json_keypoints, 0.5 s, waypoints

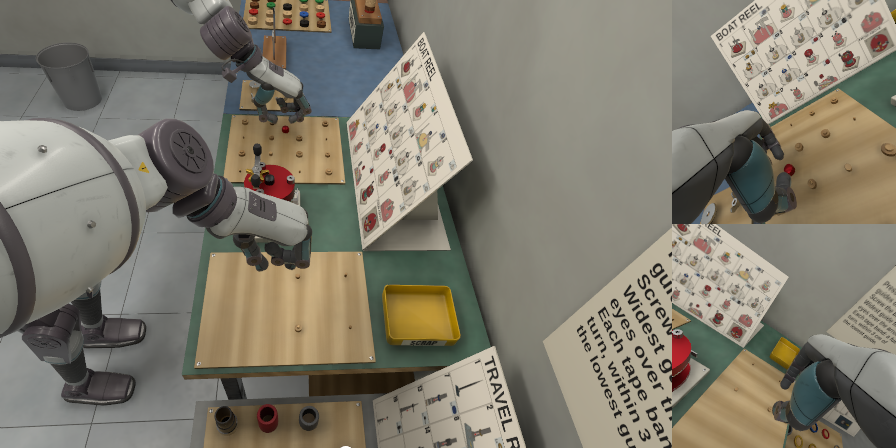R 623 -235 168, 0 0 -100, 100 -1 0, 11, tips 22 36 153, 23 80 155, 9 55 92. L 629 284 27, 0 0 -100, -100 -8 0, 12, tips 24 -35 133, 26 -81 135, 8 -54 93. Base. Camera 643 -603 728, 11 62 -78, 99 -7 8
{"right": {"points": [622.2, -234.9, 288.4, 607.1, -234.8, 168.3, 638.4, -235.0, 168.5], "thumb": [21.6, 35.7, 152.9], "index": [23.1, 79.9, 154.8], "middle": [8.9, 54.8, 92.5]}, "left": {"points": [628.7, 284.0, 147.4, 612.6, 282.4, 27.4, 645.0, 285.1, 27.4], "thumb": [24.2, -35.1, 133.0], "index": [26.3, -81.4, 135.1], "middle": [8.5, -54.5, 93.0]}, "base": [0.0, 0.0, 0.000]}

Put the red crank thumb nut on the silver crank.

{"right": {"points": [622.5, -234.7, 288.2, 607.3, -234.6, 168.1, 638.6, -234.8, 168.3], "thumb": [20.9, 35.3, 153.0], "index": [23.0, 79.8, 154.8], "middle": [8.8, 55.3, 92.0]}, "left": {"points": [632.9, 283.5, 120.7, 616.4, 282.0, 0.7, 649.0, 284.7, 0.6], "thumb": [24.4, -34.9, 133.0], "index": [26.3, -81.6, 135.1], "middle": [8.5, -54.3, 93.4]}}
